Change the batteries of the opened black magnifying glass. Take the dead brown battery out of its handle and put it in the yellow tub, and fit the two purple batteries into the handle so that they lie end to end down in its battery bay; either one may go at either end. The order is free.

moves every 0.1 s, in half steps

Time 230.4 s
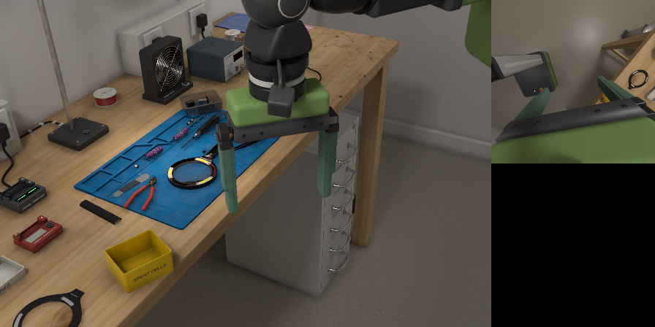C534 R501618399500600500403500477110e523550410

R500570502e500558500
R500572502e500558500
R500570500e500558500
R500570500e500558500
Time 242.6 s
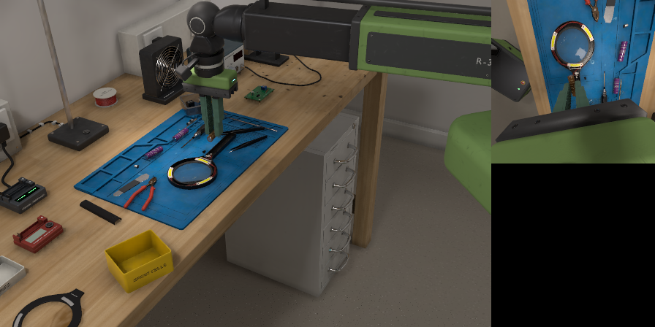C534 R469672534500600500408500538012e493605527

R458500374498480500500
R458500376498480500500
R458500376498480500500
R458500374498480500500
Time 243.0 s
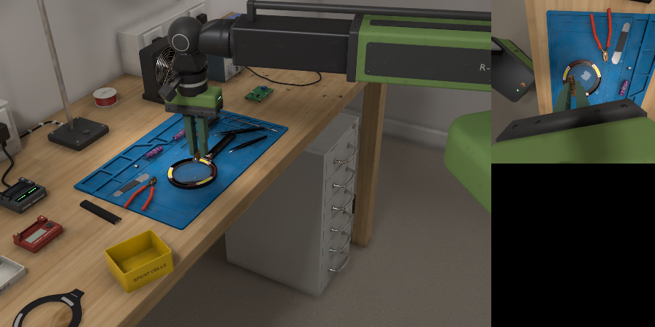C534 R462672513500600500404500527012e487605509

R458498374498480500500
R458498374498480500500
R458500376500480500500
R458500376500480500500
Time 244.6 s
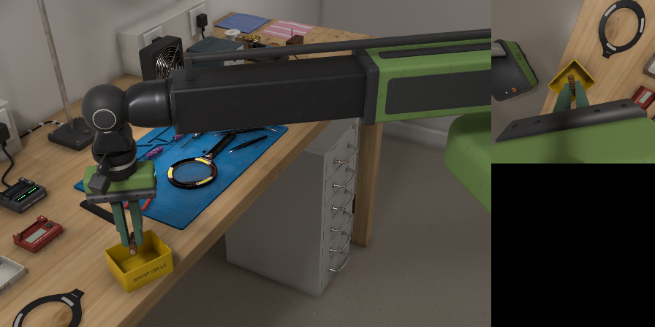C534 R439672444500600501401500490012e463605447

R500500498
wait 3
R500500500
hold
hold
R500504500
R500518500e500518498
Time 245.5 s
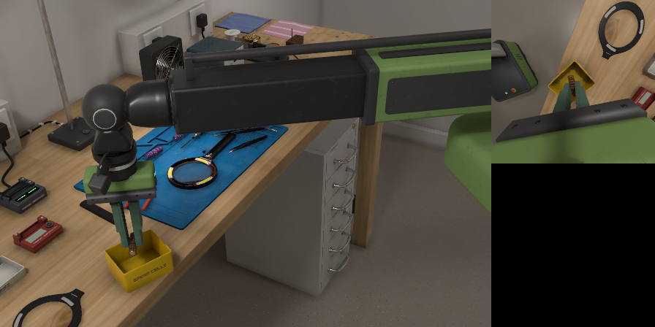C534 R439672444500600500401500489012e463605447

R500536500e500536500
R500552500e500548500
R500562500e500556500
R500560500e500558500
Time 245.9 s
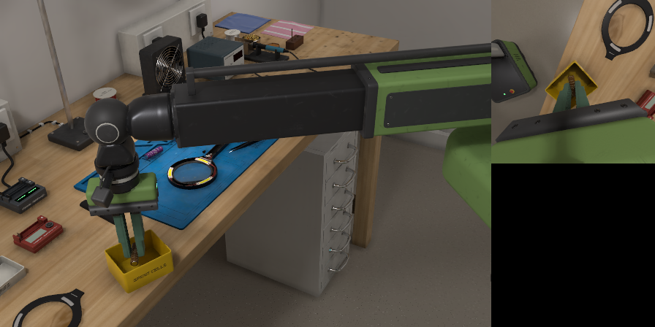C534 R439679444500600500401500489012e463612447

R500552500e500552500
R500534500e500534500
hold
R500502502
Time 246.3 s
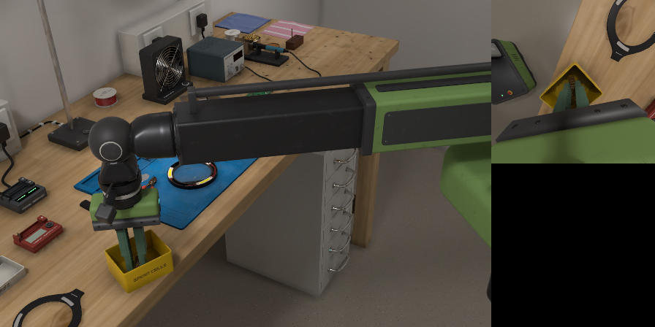C534 R439686444500600500401500489012e463619447

hold
hold
hold
R500500500500500500514
R500500500500500500509
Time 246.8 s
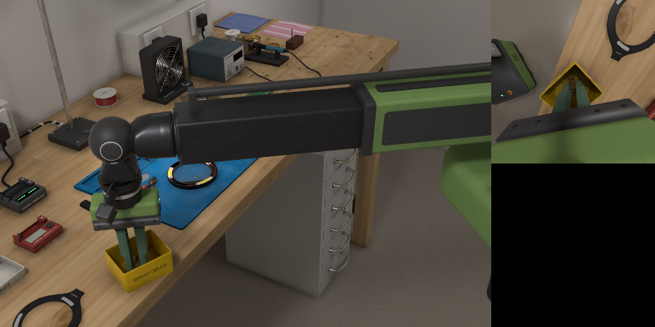C534 R439686444500600500401500489022e463619447

hold
hold
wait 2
R500496500
R500484500e500486500
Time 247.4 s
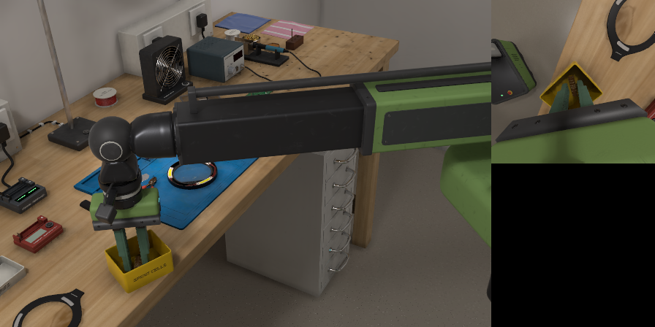C534 R439686444500600500401500489021e463619447

R500468500e500468500
R500452500e500454500
R500444500e500446500
R500448500e500448500
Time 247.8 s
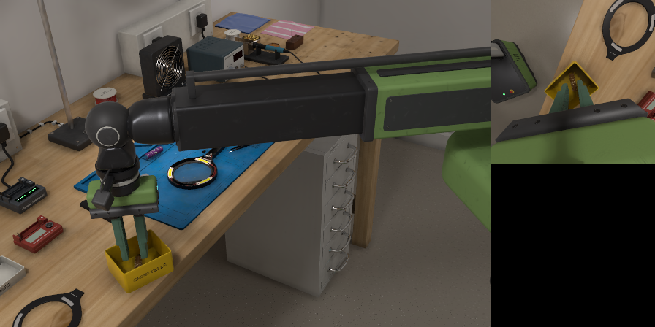C534 R439678444500600500401500489021e463613447

R500462500e500462500
hold
hold
hold
hold
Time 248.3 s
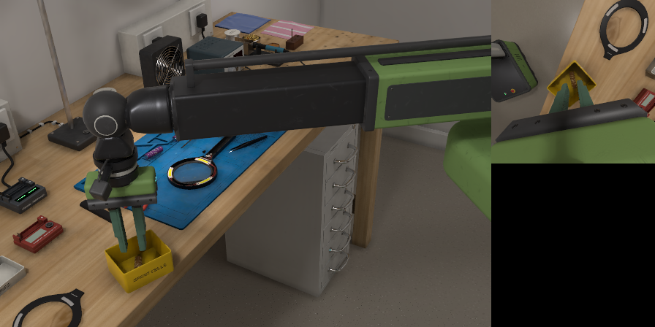C534 R439675444500600500401500489021e463608447

R498500531500506500503
R497500564500512500500
R496500599500520500500
R494500620500524500500
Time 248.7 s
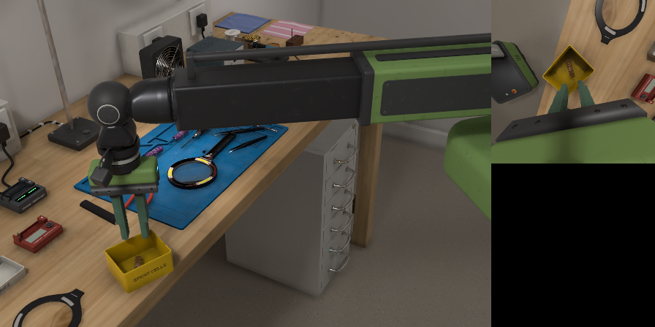C534 R438675455500600500400500497024e463608455

R494500632500528500500
R493500638502528500500
R494500640502530500500
R494500640502530500500
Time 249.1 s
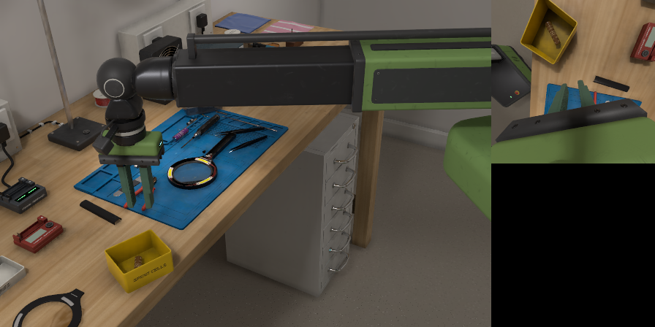C534 R437675478500600500401500514024e462608474

R494500640500528500500
R494500640500528500500
R493500638502528502500
R493500638502530502500
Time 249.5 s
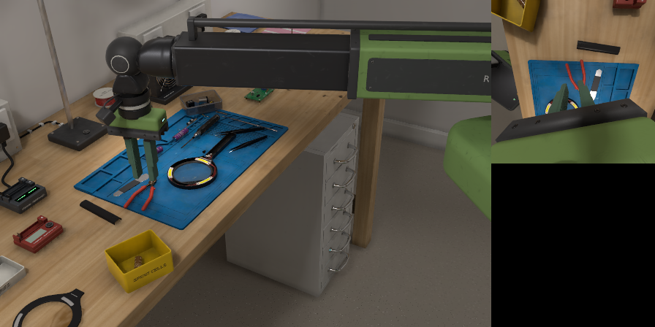C534 R436675501500600500405500530024e461608495

R493500638502528500500
R494500640500528500500
R494500640500528500500
R493500636502528500500
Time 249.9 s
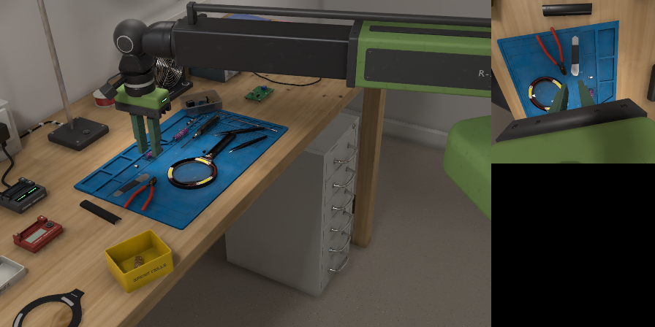C534 R435675525500600499411501546024e459608516

R494500620502524500500
R495500597502520502500
R497500566502514502500
R498500541
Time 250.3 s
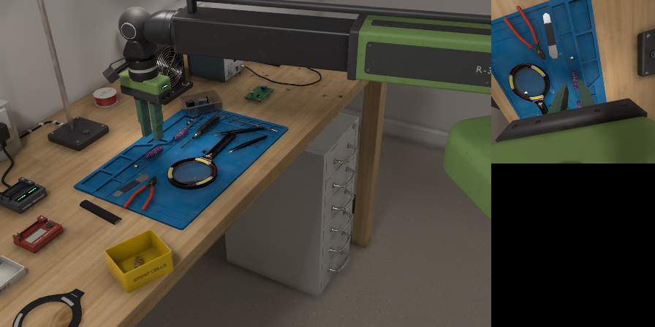C534 R434675540500600500417500555024e458608531

R500500520500504500500
R500500510
R501500504500502500500
hold
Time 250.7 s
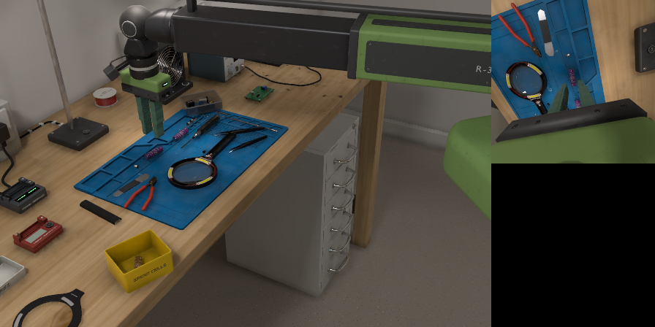C534 R434675542500600500418500557024e458608534

hold
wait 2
R497500496500504500500
R494500493500508500500
R494500491500510500500
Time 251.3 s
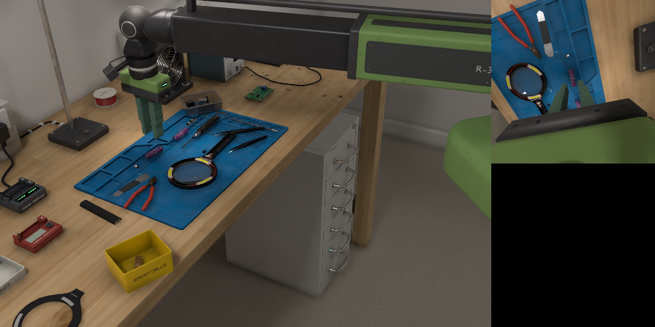C534 R434675542500600500419500558024e457608533

R494500493500508500500
hold
hold
hold
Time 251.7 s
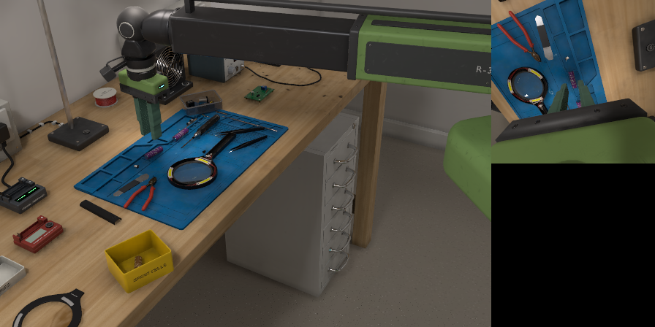C534 R433675541500600500421500561024e457608532

hold
R500510500e500510500
R500526500e500526500
R500546500e500542500
R500556500e498552500
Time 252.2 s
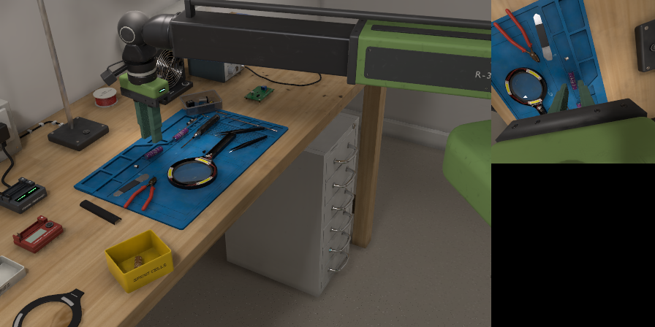C534 R433678541500600500421500561024e457611532

R500558500e498558500
R500546500e498548500
R500528500e498528500
hold
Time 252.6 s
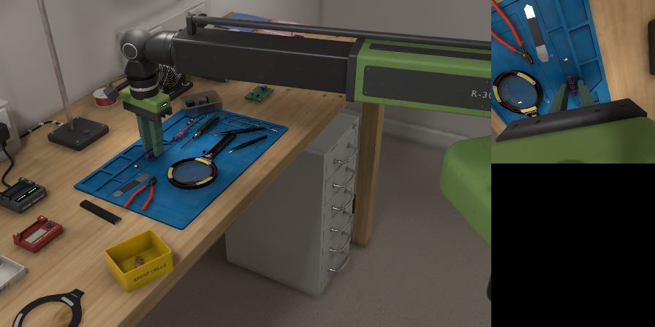C534 R433687541500600500421500561024e457619532

hold
hold
R500500500500500500493
hold
R500500500500500500493
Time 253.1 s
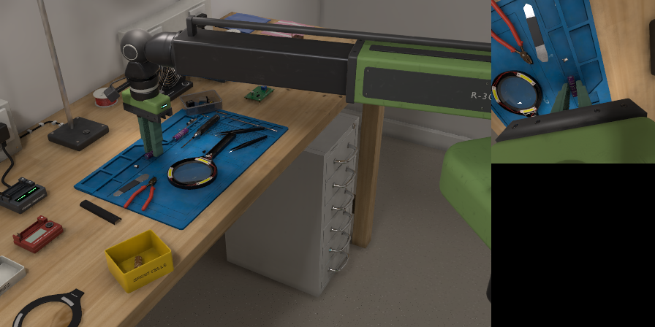C534 R433687541500600500421500561017e457620532

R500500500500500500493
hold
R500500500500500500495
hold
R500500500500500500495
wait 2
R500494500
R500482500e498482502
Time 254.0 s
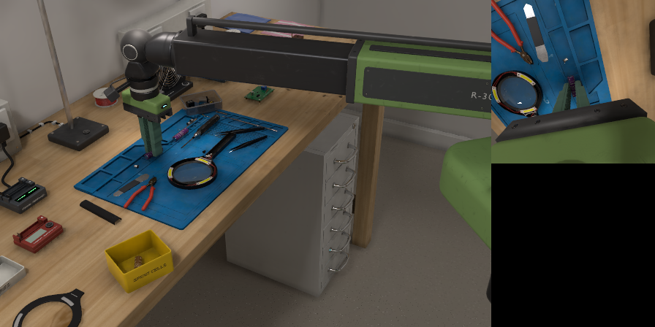C534 R433687541500600500421500561013e457620532

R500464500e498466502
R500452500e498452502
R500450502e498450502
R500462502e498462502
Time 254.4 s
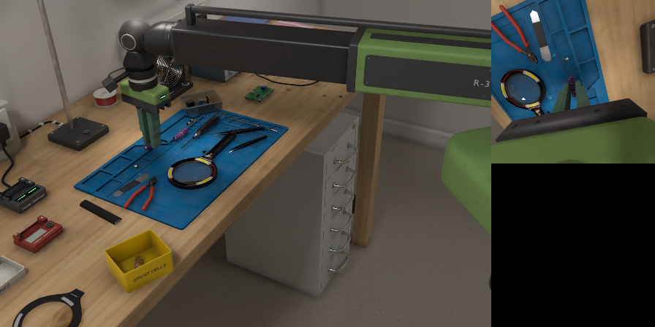C534 R433680541500600500421500561014e457613532

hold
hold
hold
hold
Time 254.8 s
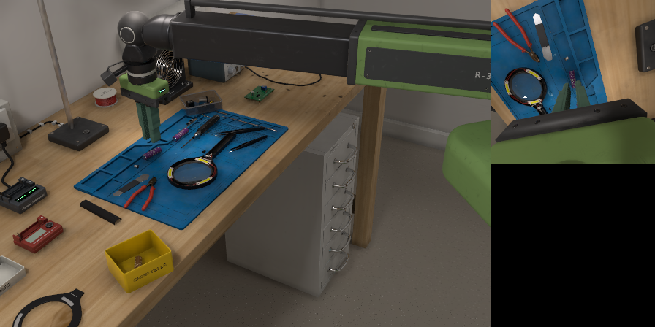C534 R433677541500600500421500561014e457610532

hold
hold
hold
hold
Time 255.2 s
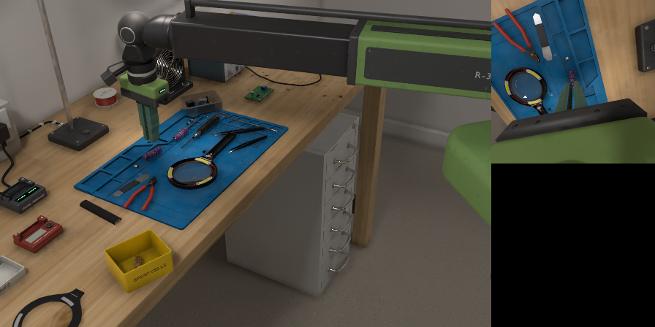C534 R433678541500600500421500561007e457610532

R500500500500500500497
hold
R500500500500500500524
R498500498500502500500
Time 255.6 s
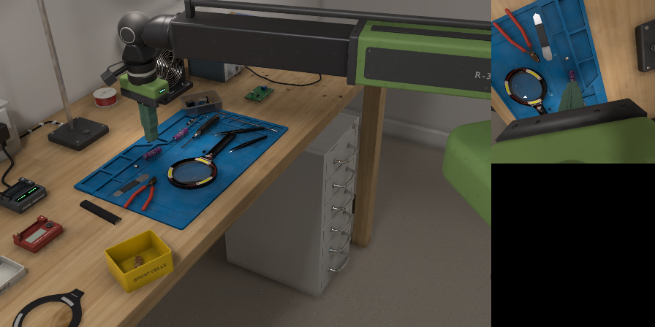C534 R433677541500600500421500561007e457610532

R495500497498504500500
R495500495
R495500495
R497500496500502500500
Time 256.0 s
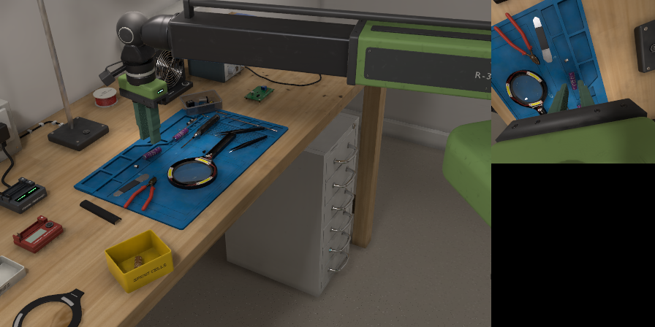C534 R432677540500600500422500562024e456610532

hold
hold
hold
R500506500
R500520500e498520500
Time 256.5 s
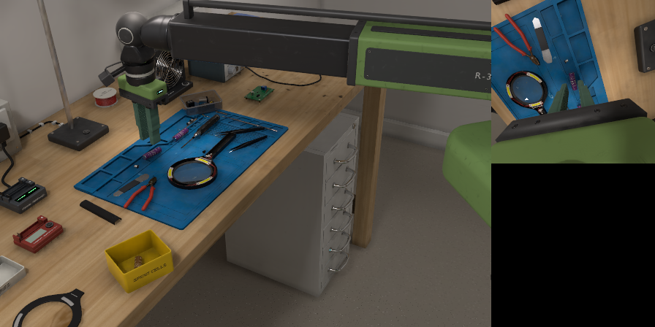C534 R432678540500600500422500563024e456611532

R500536500e498538500
R500548500e498548500
R500548500e498548500
R500536500e498536500
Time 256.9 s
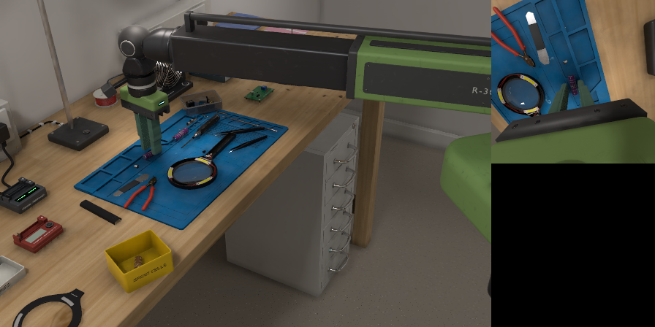C534 R432685540500600500422500563024e456617532

hold
hold
hold
hold
R500500502500500500493
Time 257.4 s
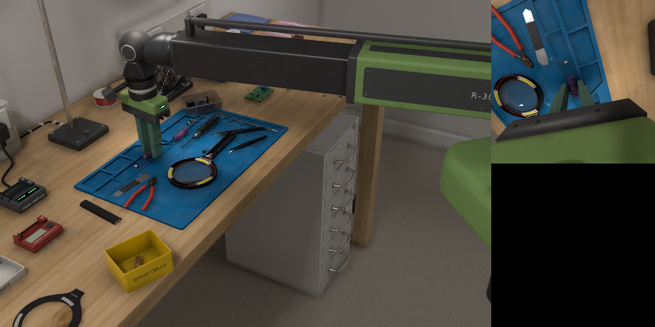C534 R432687540500600500422500563024e456620532

hold
R500500502500500500493
R500500500500500500493
R500500500500500500495
hold
R500500500500500500495
hold
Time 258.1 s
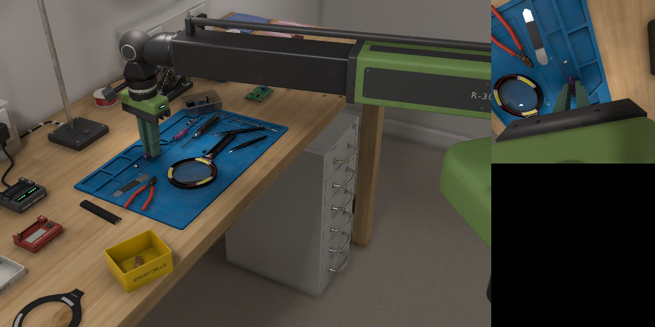C534 R432687540500600500422500563013e456620532

hold
R500496500
R500482500e498482500
R500464500e498464500
R500450500e498452500
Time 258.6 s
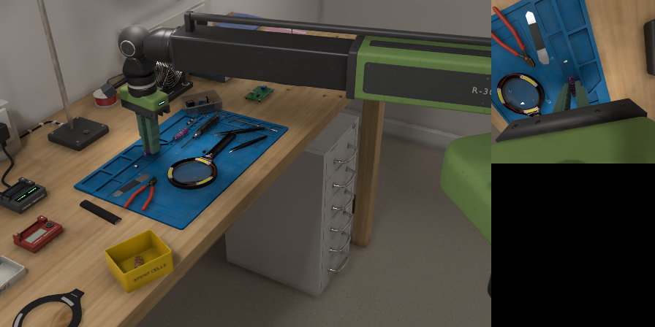C534 R432683540500600500422500563013e456617532

R500450500e498450500
R500462500e498462500
hold
hold
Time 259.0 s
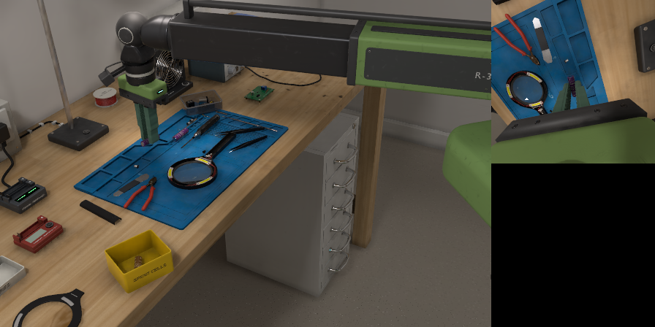C534 R432677540500600500422500563013e456611532

hold
hold
R529500504500496500500
R560500506500492500500
R596500511500488500500
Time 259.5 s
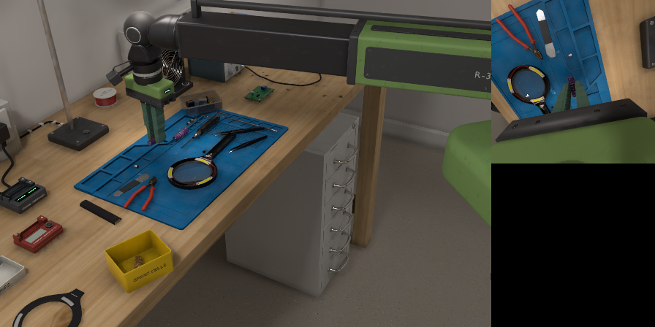C534 R438678541500600500421500561013e460610532

R617500513500484498500
R629500513502482498500
R631500512502482498500
R615500511502486498500
